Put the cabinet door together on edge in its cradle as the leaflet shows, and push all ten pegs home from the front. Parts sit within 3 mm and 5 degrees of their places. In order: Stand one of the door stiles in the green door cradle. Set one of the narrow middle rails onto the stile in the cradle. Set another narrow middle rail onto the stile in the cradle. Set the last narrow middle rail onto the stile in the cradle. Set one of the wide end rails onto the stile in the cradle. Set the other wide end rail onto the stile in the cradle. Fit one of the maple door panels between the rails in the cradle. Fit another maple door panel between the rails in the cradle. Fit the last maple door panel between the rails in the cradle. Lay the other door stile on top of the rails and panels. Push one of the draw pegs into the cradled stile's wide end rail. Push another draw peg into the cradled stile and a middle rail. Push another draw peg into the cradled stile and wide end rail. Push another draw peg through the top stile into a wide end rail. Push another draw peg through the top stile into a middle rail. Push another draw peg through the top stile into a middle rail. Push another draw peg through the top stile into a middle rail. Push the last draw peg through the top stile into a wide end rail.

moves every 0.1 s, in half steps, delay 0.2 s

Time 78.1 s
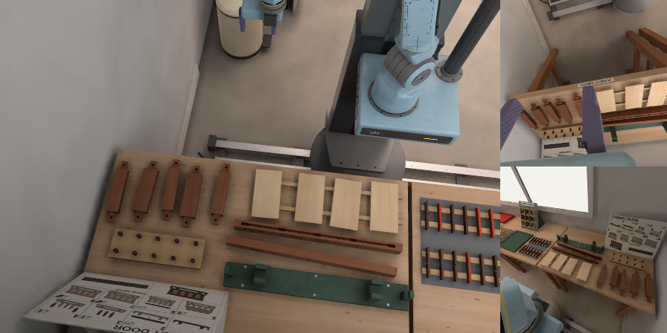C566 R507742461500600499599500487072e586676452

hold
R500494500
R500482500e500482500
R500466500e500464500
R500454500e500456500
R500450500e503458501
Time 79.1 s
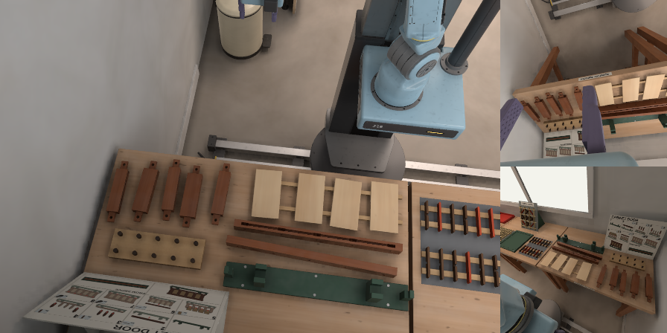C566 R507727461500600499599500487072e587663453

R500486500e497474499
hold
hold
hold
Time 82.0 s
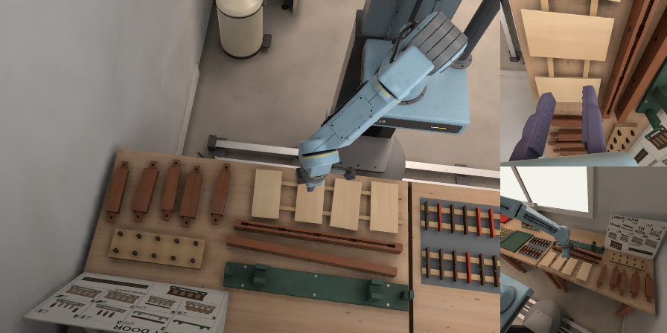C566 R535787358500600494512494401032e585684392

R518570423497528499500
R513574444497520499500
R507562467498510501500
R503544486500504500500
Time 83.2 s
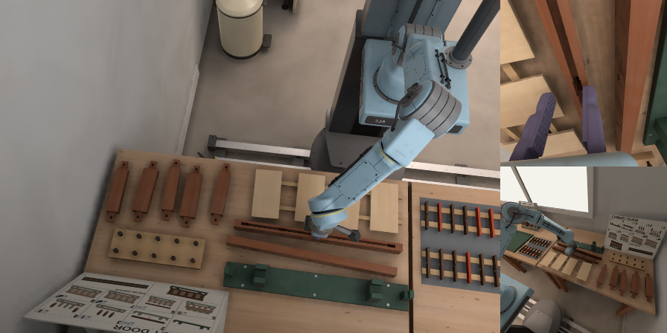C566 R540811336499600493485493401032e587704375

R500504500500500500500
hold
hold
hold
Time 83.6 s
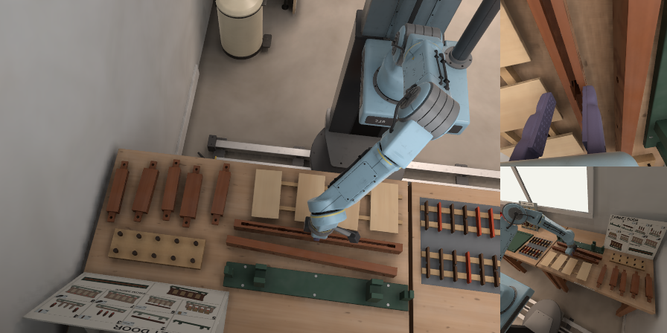C566 R540811336499600493485493401032e586704375

hold
R500490494
R498482490497500499500
R500486494
hold
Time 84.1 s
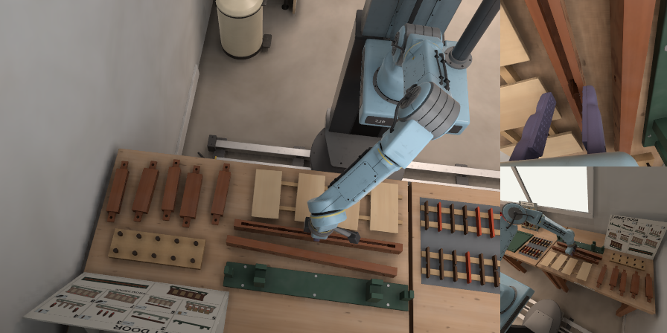C566 R540809335500600492485492401032e587703375

hold
R499522498502502499500
R499542498
R500542500502500499500
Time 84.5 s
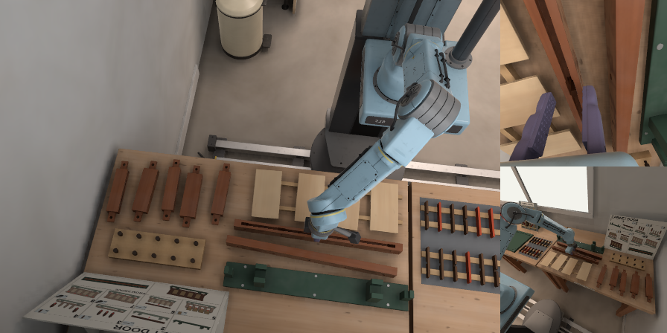C566 R540810335500600492484492402032e586704375

R501526504
R501512502
R500504500
hold
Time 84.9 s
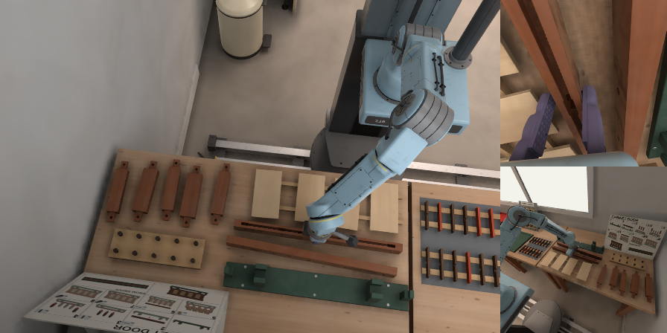C566 R540817335500600493484493401032e585708373

R500498500500500500468
R500500500
hold
hold
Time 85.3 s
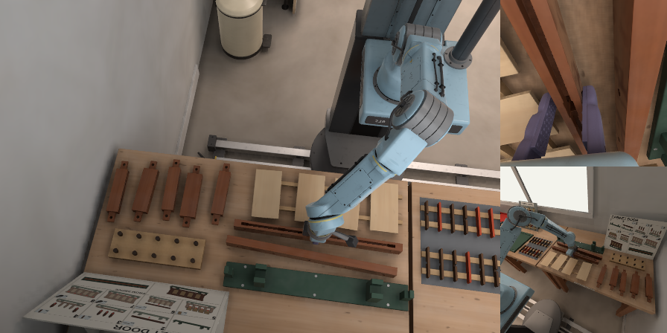C566 R540817335500600493484493401023e585708373

hold
hold
R500498500
R499478498
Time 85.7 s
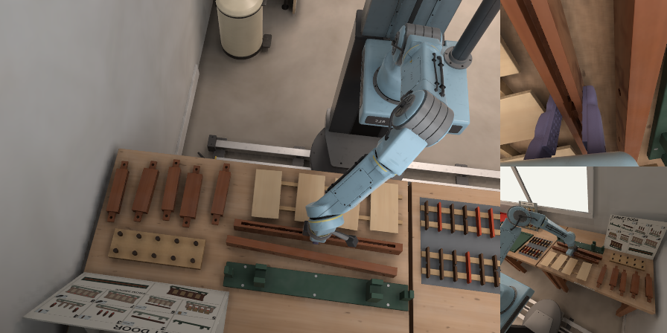C566 R540817335500600493484493401022e585708373

R499454498
R500432500
R500424500
R500434500
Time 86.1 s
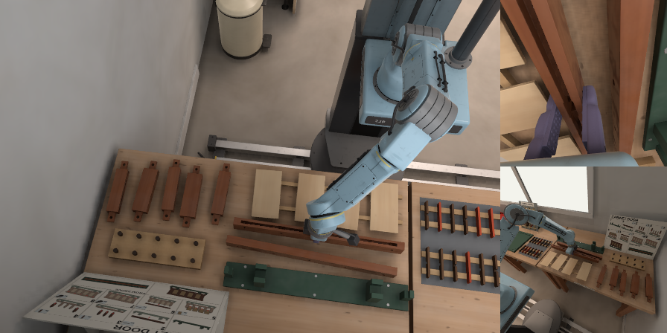C566 R540808335500600493484493401022e587703375

R500456500
R500478500
hold
hold
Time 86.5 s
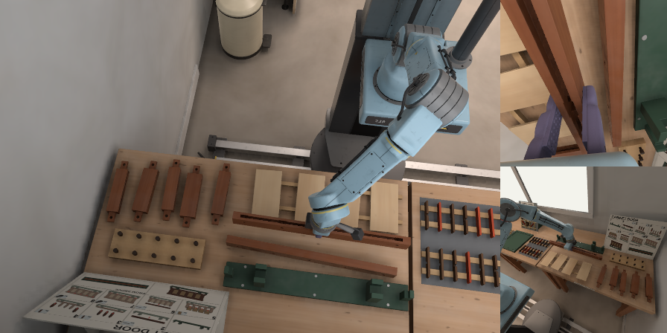C566 R540798335500600493484493401022e589697379

hold
R499496481503500501500
R498490460
R498486437504498500500
R496482427506496500500
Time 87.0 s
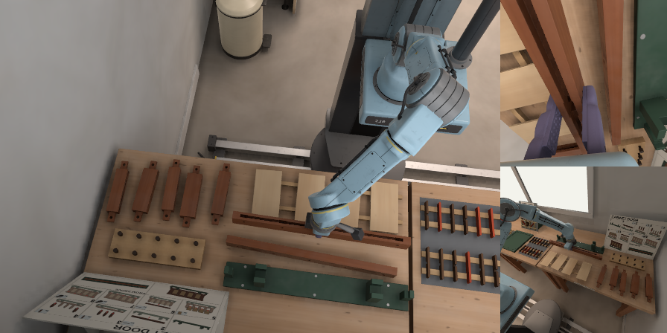C566 R540797332500600494484494401022e590699377

R494480415506496500500
R493482413504496500500
R493488419504498500500
R494496426502498499500
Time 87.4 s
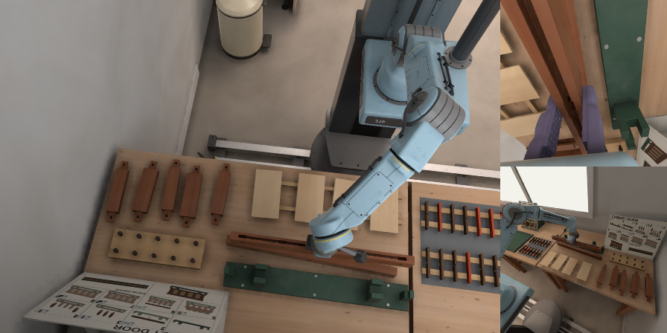C566 R539793316500600498487499401022e588711371

R495504446500498500500
R496506465
R498504484
hold
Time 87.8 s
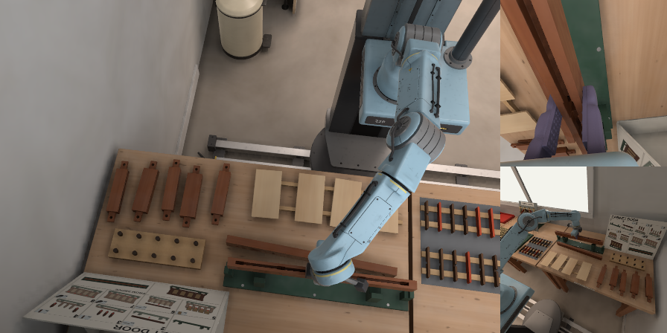C566 R538793302500600501488501401022e583724366

hold
hold
R501500502494500500500
R501502502489502500500
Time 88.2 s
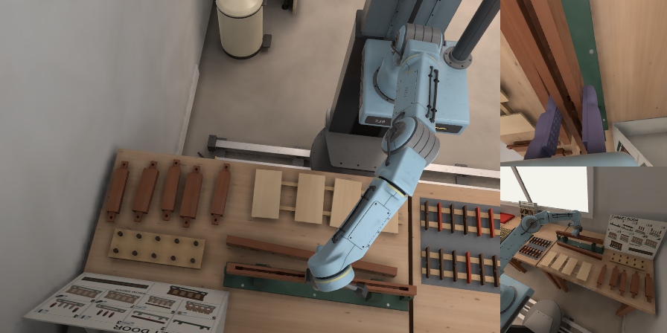C566 R538793301500600500488500401022e583725366

R501500504485502501500
R501502504487502500500
R501504504492502501500
R501508502
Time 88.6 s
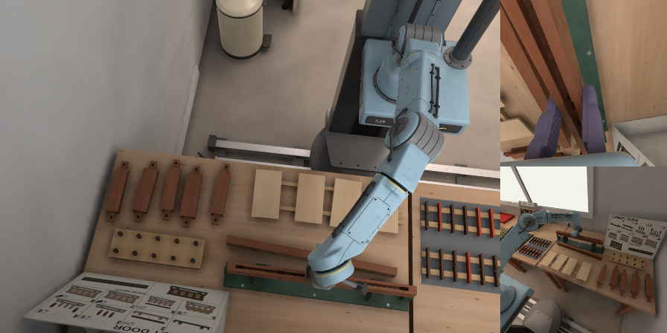C566 R538794301500600492487492401022e584719368

hold
R501504502502500499500
R499504503504500499500
R501504502507500497500
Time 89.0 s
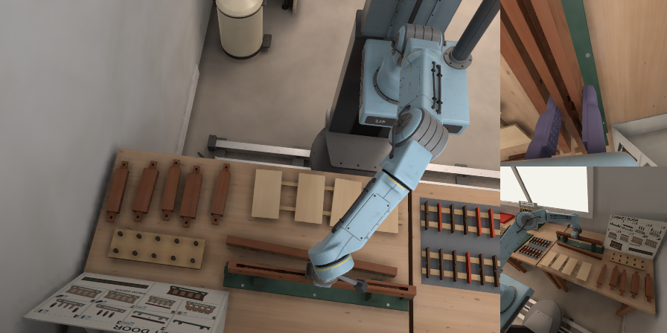C566 R538796302500599489486489402022e585719368

R500504500509500496500
R500506500509500496500
R500506500507502497500
R500504500507502495500
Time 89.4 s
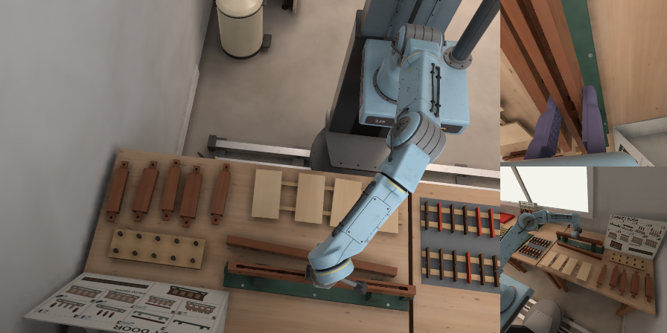C566 R538796302500600495487495401022e584723367

hold
hold
hold
R500504500
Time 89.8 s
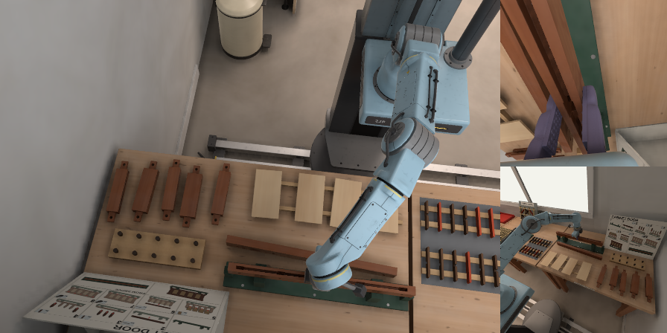C566 R538797301502600499487499401022e582725366

R497508499
R496508500
R496506500500500500500
R500506500501500502500
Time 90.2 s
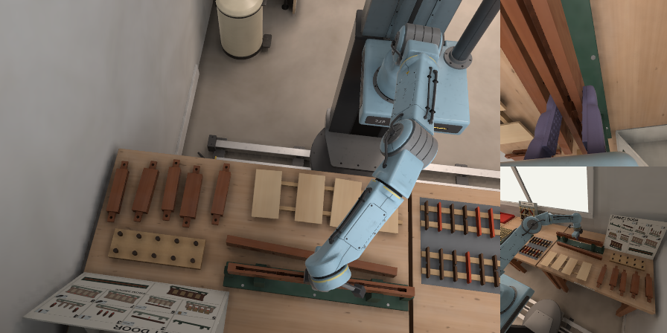C566 R537799301502600499486499401022e581727366

R502510499501500502500
R502512499
R502512499
R500510500
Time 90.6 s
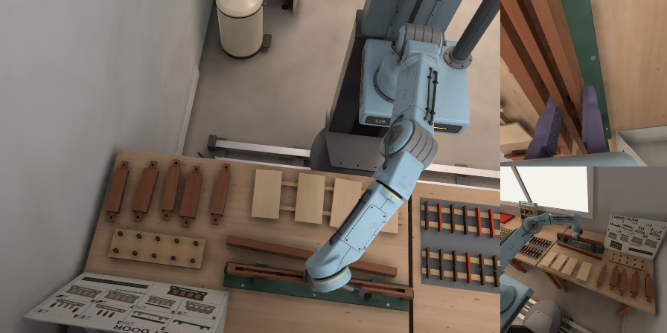C566 R538800301500600499487499401022e582728365

hold
hold
R500502500499500503515
R500502500499500503512
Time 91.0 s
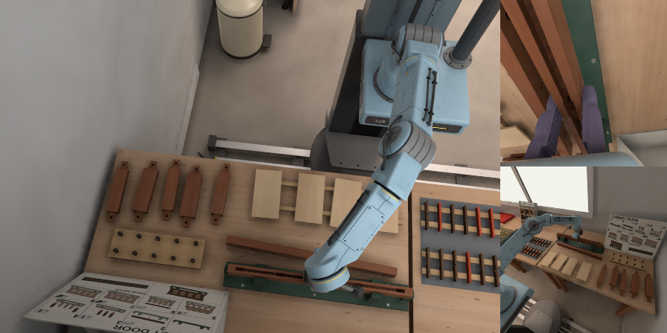C566 R538802301502600499487500401022e581728365

hold
hold
hold
hold
R501500497
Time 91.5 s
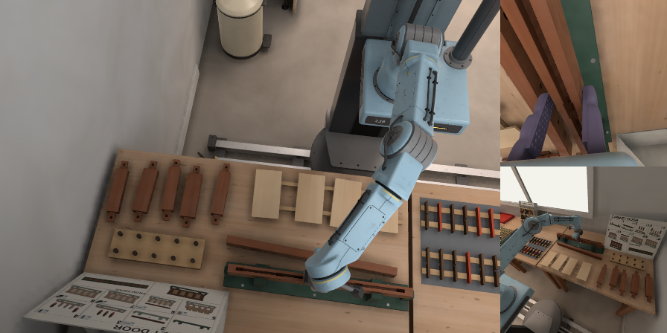C566 R538802301501600499487499401034e582728365

R500494496
R499476496
R496456501500502500508
R485450516500512500500
R471456532500522500500
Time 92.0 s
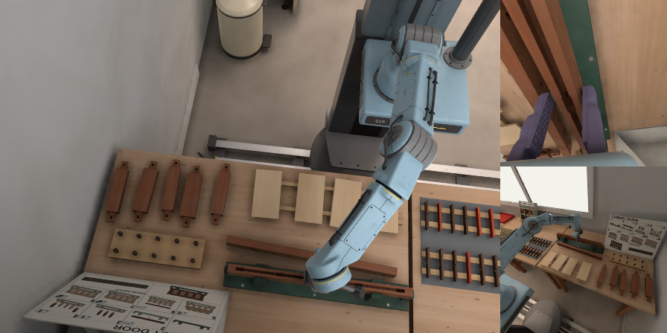C566 R537797301501600499486499401034e582726366

R463476544502530499500
R459494551500536500500
R455506555500538500500
R451506559500538500500
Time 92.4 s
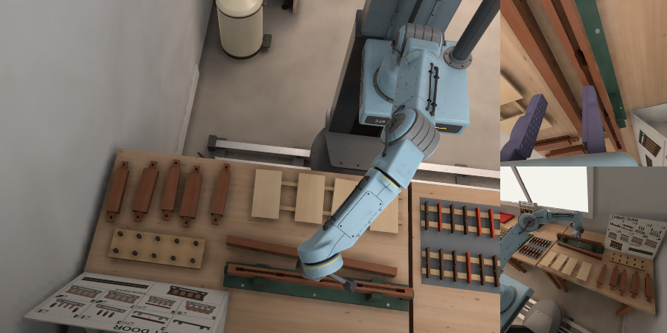C566 R530791309501600499466499406042e581719369

R451506559503536501500
R451506559503536501500
R450506561500536500500e486494507
R447508565500536500500
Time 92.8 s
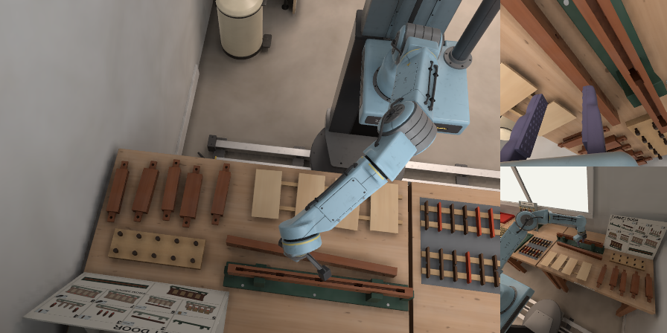C566 R519793322500600500441500419042e578715372

R445508565500536500500
R444508566500536500500
R443508570500536500500
R443508570501536502500
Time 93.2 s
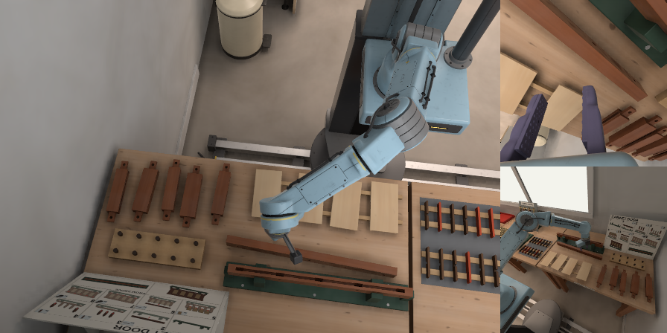C566 R507795336501600499421500438042e572715374

R440508574501536502500
R437510577502538499500
R436510580502538499500
R437510577500536500500
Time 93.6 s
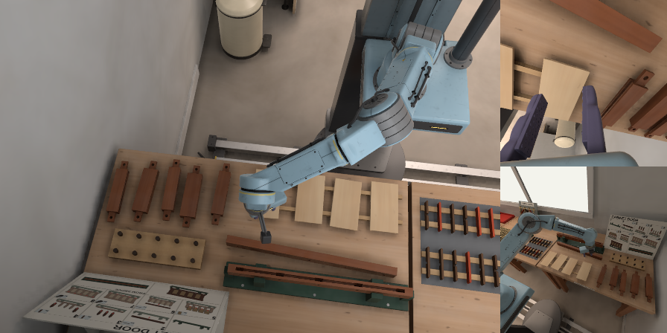C566 R494797352500600500407500463042e564715378

R436508580500536500500
R434508580500536500500
R434510580501536502500
R437514577501536502500
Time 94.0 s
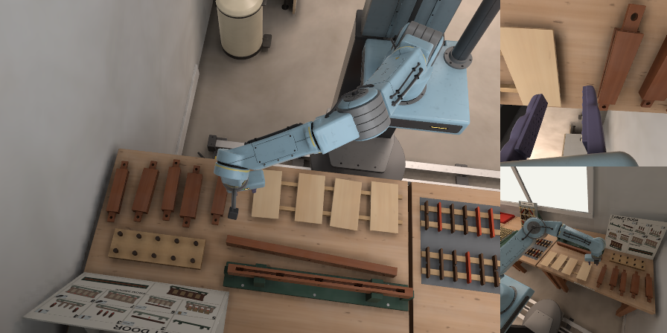C566 R480799369501600500401501489042e553719383

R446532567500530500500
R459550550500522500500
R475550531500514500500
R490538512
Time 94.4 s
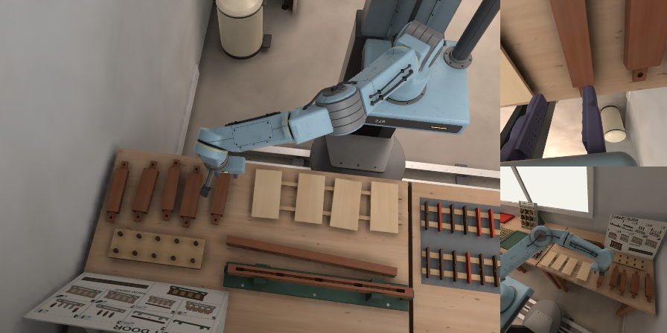C566 R468805383501600500401501512042e543726389

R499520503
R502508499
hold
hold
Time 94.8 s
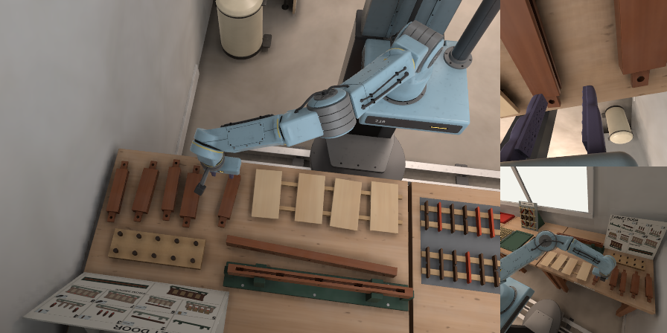C566 R466810384500600500401500514042e541729389

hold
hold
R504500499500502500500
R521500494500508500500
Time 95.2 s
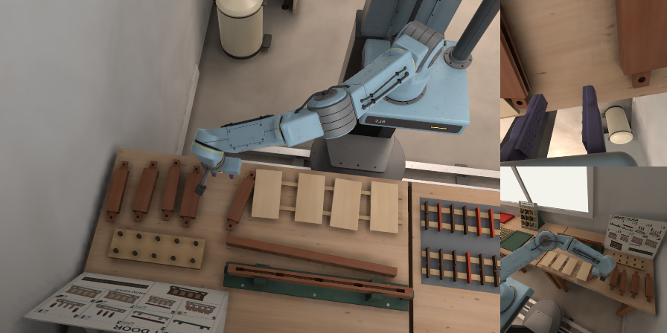C566 R466811384500600500401500515042e541729389

R543498488498516501500
R564498482499522503500
R571498480498524501500
R561500481498520501500e554482467
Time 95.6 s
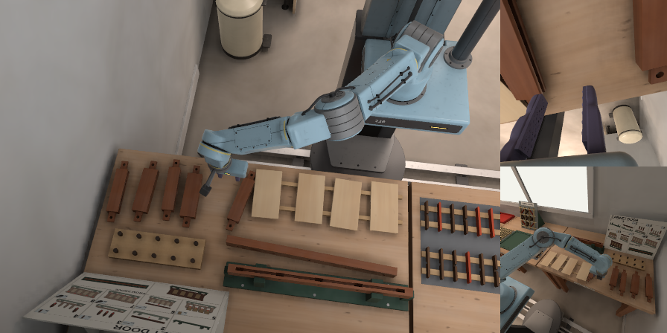C566 R475810382500600499403500525042e548725384

R541498489500514500500e538490477
R521500494500508500500e519496489
Re505500496
hold
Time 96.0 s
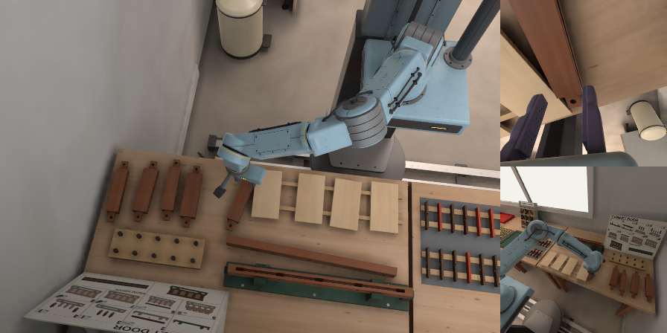C566 R485810379499600498406500535042e557722379

hold
R500514500499500498500
R500528500500500496500
R500538500
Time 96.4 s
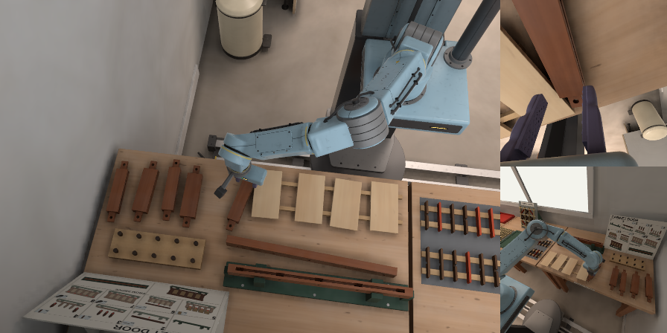C566 R485811379500600498407501536042e556723379

R499538498
R502532499
R506526498
R506528498501498502460
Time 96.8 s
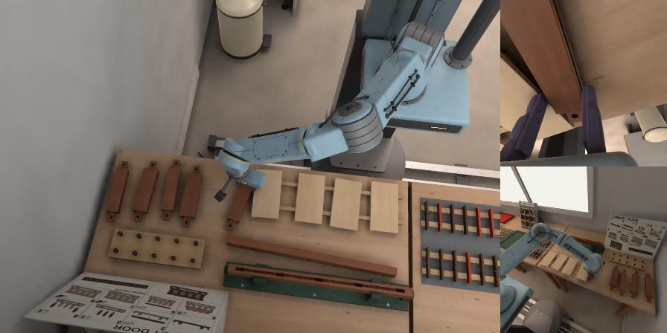C566 R485817379502600498407503536042e554727379

R504528499501500504460
hold
hold
hold
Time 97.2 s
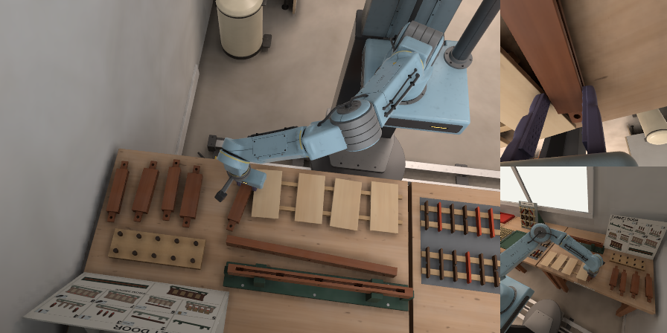C566 R485817379504600497407505535037e553727379

hold
R498518501
R498504501
R498486501
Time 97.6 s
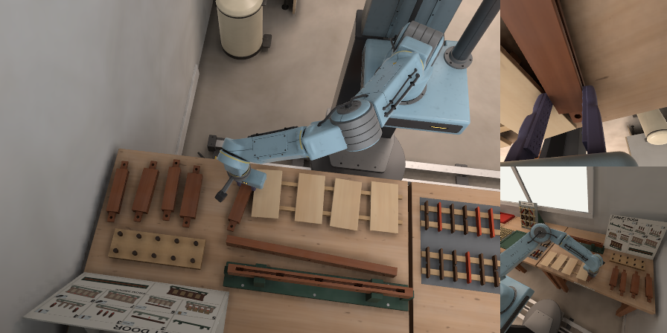C566 R485817379504600497407505535035e554727379

R498464501
R500454500
R500462500
R500480500
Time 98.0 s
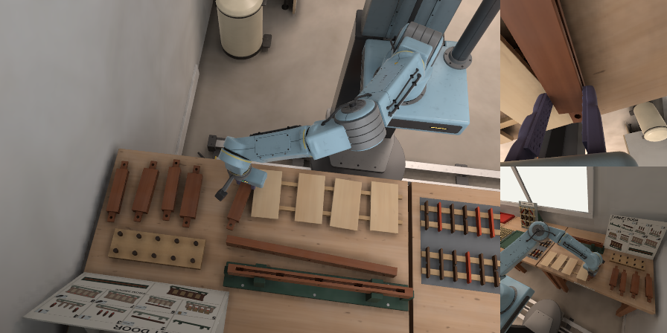C566 R485811379501600498407501536035e556723379

R500492500
hold
hold
hold
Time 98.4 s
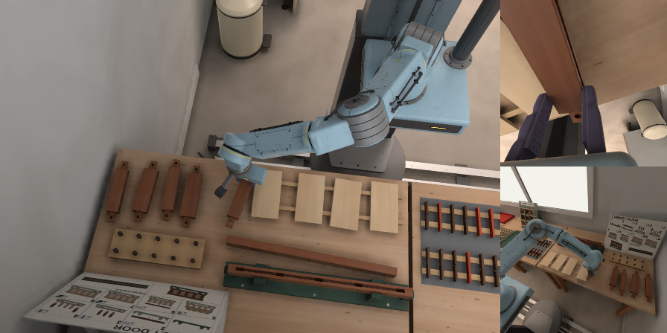C566 R485809379501600498407501536035e557721380

R514496486492498501500
R527490471482498504500
R541482457475496507500
R553480448469496507500
R559478442465496509500
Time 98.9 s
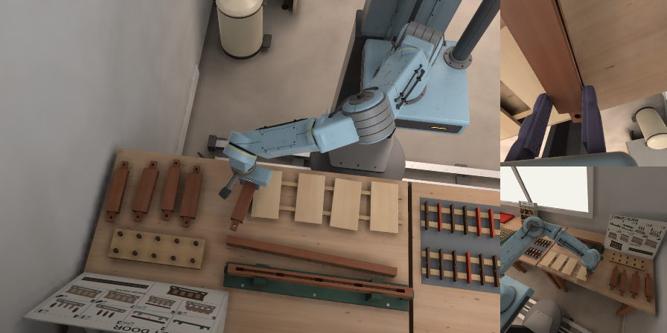C566 R490807373498599487406503534035e561715380

R560478439465496509500e538446511
R560478439465496509500e537452512
R561476441463496510500e533454513
R559474442463496510500
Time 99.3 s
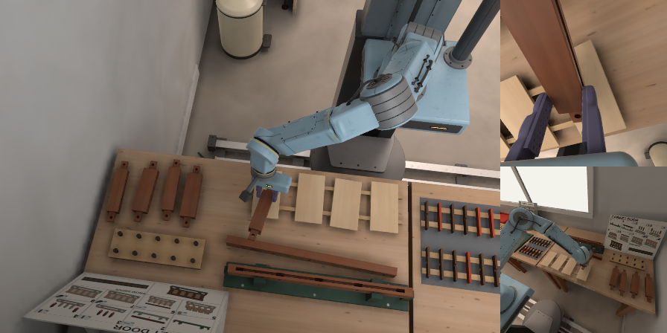C566 R504802360493592462405505530035e569703382

R560474439463494510500
R562476438463494510500
R561474441463496510500
R563474440463496510500
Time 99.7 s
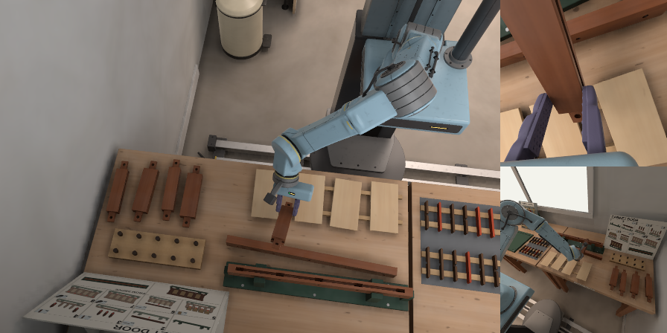C566 R517796348489578438403506525035e576696384

R561474441463494510500
R561472441463494510500
R559472442463496510500
R560474443464496511500
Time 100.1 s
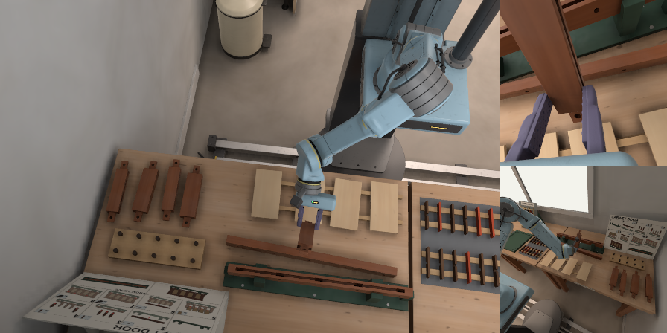C566 R531790335487557419402506520035e583695383

R562474443464496511500
R562472443463496510500
R562472443463494510500
R564472442463494510500e543530471
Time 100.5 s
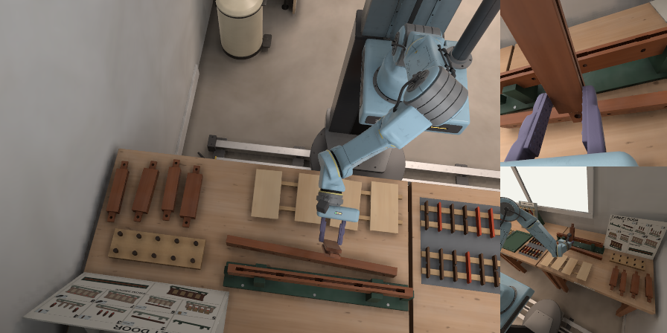C566 R544784323485532406401504517035e590697378

R560474439465496509500
R549484431469496509500
R533496423477496507500
R518504434486498503500
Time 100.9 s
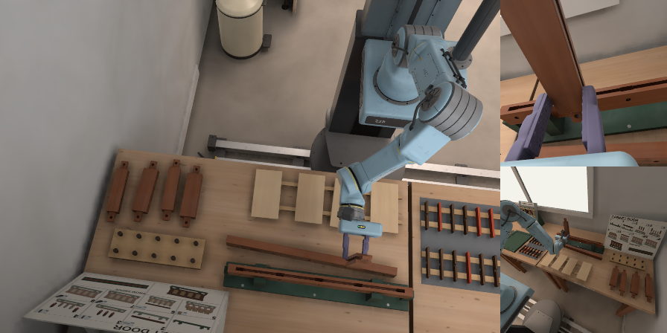C566 R557779310487506401401501513035e598704372

R505508457
R499506481
R498502494500500500500
hold
